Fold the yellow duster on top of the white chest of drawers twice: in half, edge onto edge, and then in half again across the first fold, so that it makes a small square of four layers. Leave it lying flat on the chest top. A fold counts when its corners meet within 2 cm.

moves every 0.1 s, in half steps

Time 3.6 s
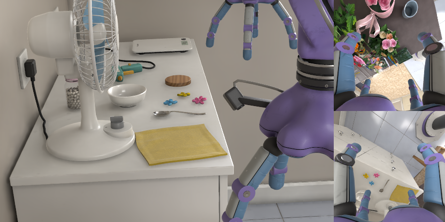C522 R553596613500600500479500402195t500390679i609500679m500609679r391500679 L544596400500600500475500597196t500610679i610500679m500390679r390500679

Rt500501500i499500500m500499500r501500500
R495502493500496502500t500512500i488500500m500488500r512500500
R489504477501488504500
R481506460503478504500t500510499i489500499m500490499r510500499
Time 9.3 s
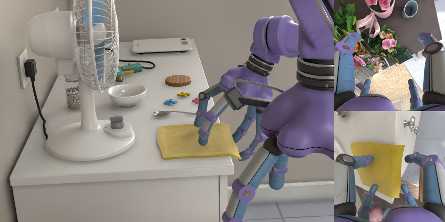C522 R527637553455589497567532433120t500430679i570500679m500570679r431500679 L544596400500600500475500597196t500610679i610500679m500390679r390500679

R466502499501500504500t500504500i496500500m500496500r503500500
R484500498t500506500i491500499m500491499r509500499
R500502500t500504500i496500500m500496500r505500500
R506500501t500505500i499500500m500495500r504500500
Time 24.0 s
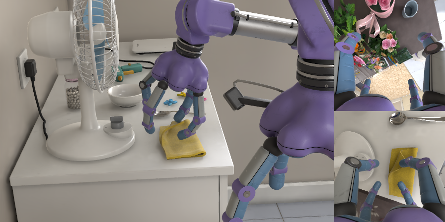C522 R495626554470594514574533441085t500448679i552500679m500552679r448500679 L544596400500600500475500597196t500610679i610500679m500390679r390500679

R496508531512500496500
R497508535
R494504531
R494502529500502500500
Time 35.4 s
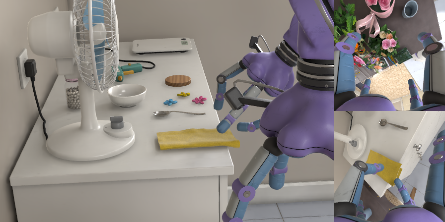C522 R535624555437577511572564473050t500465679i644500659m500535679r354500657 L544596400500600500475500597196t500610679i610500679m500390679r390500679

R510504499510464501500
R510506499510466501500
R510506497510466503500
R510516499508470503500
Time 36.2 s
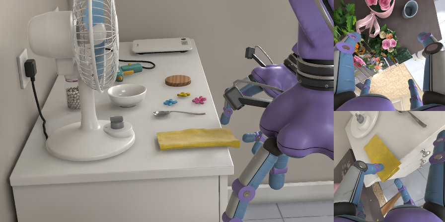C522 R538632553431573495572569508050t500465679i644500659m500535679r354500657 L544596400500600500475500597196t500610679i610500679m500390679r390500679

R484528500
R473518497
R467506496
R467500496
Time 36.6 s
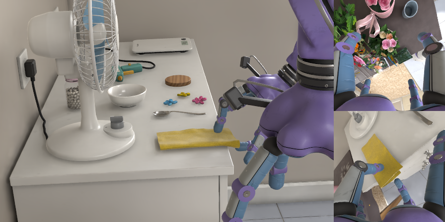C522 R533637553430571496571570507050t500465679i644500659m500535679r354500657 L544596400500600500475500597196t500610679i610500679m500390679r390500679

R469500498
R478500499t500503499i502500498m500497499r500500501
R494496499t500509496i499500500m500488495r504500504
R504494499500500502500t500505500i502500498m500496500r501500501
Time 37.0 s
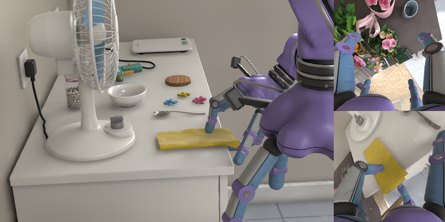C522 R528636553430571496571570507043t500469678i642500661m500531677r354500658 L544596400500600500475500597196t500610679i610500679m500390679r390500679

R506496499t500502501m500502501
R506496501t500498501m500502501
R506494501t500504498i502500498m500493498r500500499
R506494501t500504501i504500496m500497501r497500497
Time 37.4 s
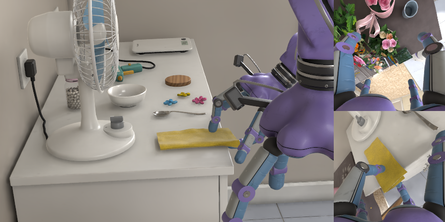C522 R530635553429570496570571507039t500471678i642500661m500530678r357500661 L544596400500600500475500597196t500610679i610500679m500390679r390500679

R506494501t500509501i504500496m500491501
R508494501t500509501m500491501
R508494501t500505500m500488500r496500496
R506494499t500505500m500495500
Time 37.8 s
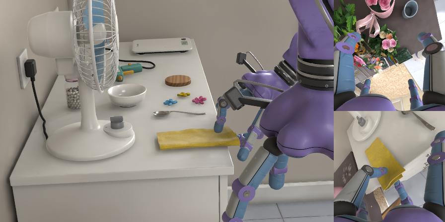C522 R531634553429570496570571507019t500481679i641500662m500520679r358500661 L544596400500600500475500597196t500610679i610500679m500390679r390500679

Rt500505500m500495500
R502498500t500505500m500495500
Rt500505500m500495500
Rt500505500m500494500
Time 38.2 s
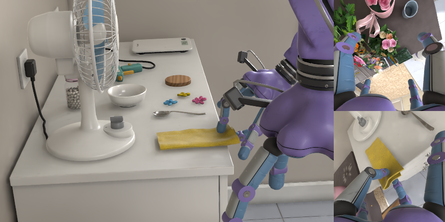C522 R532633553429570496570571507008t500487679i641500662m500514679r359500662 L544596400500600500475500597196t500610679i610500679m500390679r390500679

Rt500505500m500494500
Rt500506499m500493499
Rt500507499m500491501
Rt500508496i504500496m500489496
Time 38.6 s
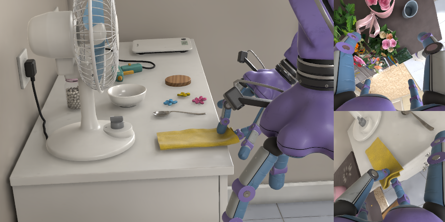C522 R532633553429570496570571507003t500487682i641500662m500510682r359500662 L544596400500600500475500597196t500610679i610500679m500390679r390500679

Rt500520489i501500499m500476484r499500499
Rt500530481i497500502m500463474r502500502
Rt500531480i494500504m500460471r506500504
Ri494500504m500460472r507500505
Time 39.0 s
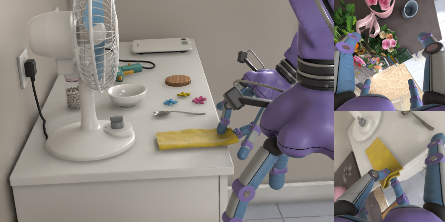C522 R532633553429570496570571507001t500488682i634500668m500509682r363500665 L544596400500600500475500597196t500610679i610500679m500390679r390500679

Ri497500502r507500505
Rr508500505
Ri502500499r508500505
Rr507500504
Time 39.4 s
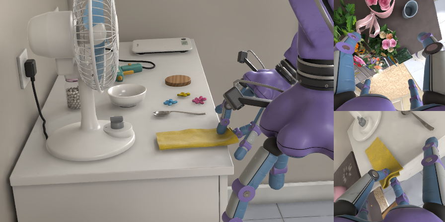C522 R532633553429571496570571507000t500488682i627500672m500508682r372500671 L544596400500600500475500597196t500610679i610500679m500390679r390500679

Rr507500504
Ri501500499
Rr504500502
Rr503500501
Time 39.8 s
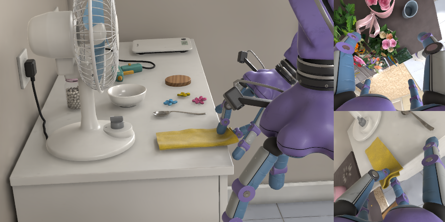C522 R532633553429571496570571507001t500488682i626500673m500508682r379500675 L544596400500600500475500597196t500610679i610500679m500390679r390500679

hold
Rr503500501
Rr504500501
Rr503500501
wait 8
R492486501499498492500
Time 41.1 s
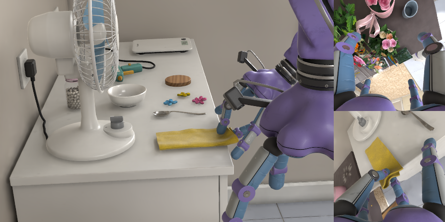C522 R532633553429570496570571507001t500488682i624500674m500508682r385500677 L544596400500600500475500597196t500610679i610500679m500390679r390500679

R484474500500498484500
R478464499499498478500m500460471
R475462497499500476500
R469462496501500476500
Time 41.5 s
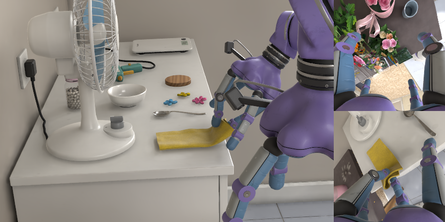C522 R528627553440579494579561508001t500489682i624500674m500509682r385500677 L544596400500600500475500597196t500610679i610500679m500390679r390500679

R463466497503500475500
R461470495503500475500
R459474495501500478500
R457480496501500480500
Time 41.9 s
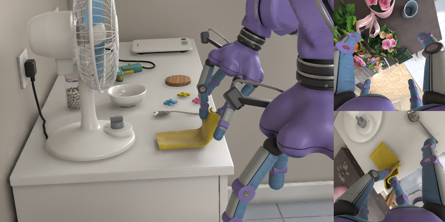C522 R521621552454589495588546509001t500489681i624500674m500509682r385500677 L544596400500600500475500597196t500610679i610500679m500390679r390500679

R455486496502500482500
R455492494502500486500
R455498496503500490500
R461502497501500494500
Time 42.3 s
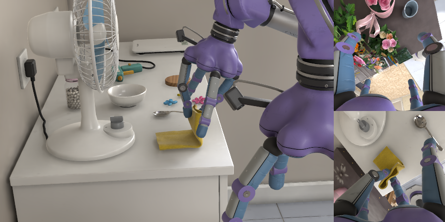C522 R511619551465593496593536509000t500489681i624500674m500509683r385500677 L544596400500600500475500597196t500610679i610500679m500390679r390500679

R469502498
R484502498500500500500
hold
hold
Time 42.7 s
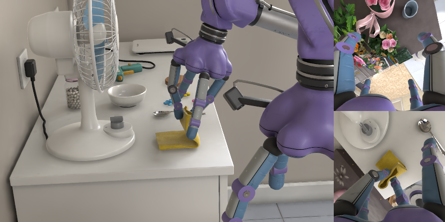C522 R507620550466594496594534509000t500489681i624500674m500509683r385500677 L544596400500600500475500597196t500610679i610500679m500390679r390500679

hold
hold
hold
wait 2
R492504499
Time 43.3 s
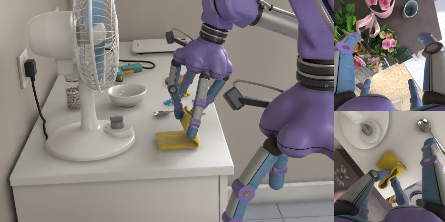C522 R507620550466594496593535509000t500489681i624500674m500509683r385500677 L544596400500600500475500597196t500610679i610500679m500390679r390500679

R482508498
R477510497
R479512497
R480510499
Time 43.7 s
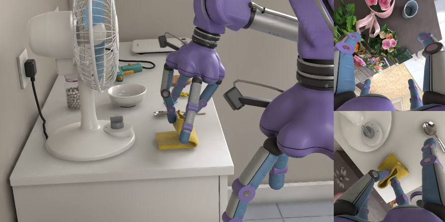C522 R503622550466594496594534509000t500489681i624500674m500509683r385500677 L544596400500600500475500597196t500610679i610500679m500390679r390500679

R482508498
R490506499
hold
hold
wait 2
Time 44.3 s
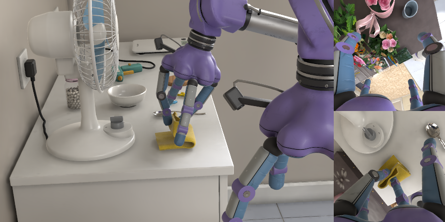C522 R501623550466594496593535509000t500489681i624500674m501509683r385500677 L544596400500600500475500597196t500610679i610500679m500390679r390500679

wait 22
Ri506500496
Rt500525483m499464475r496500498
R502500500t500515490i513500491m499479486r485500492
R504500499t500494498i519500486m499506497r477500487
Rt500499498m499502497r479500487
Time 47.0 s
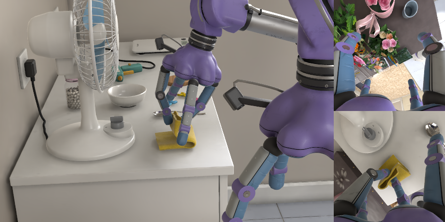C522 R501623550466594496593535509005t500487679i638500665m500512680r366500667 L544596400500600500475500597196t500610679i610500679m500390679r390500679

R496500501t500490498i509500492m499512496r485500489
R490500499t500495499i505500496m500508497r491500492
R484500498t500490500i505500496m500512499
R482500498i505500496m500508501
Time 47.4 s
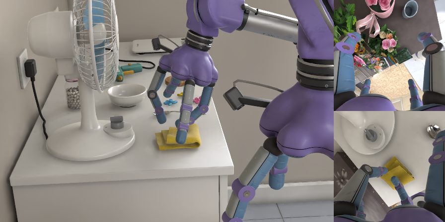C522 R499623549466594496593534509024t500478678i644500660m500522677r355500658 L544596400500600500475500597196t500610679i610500679m500390679r390500679

R478500499t500493501i504500497m500507502
R475498497t500493500m500507501
R473498497
R477500497
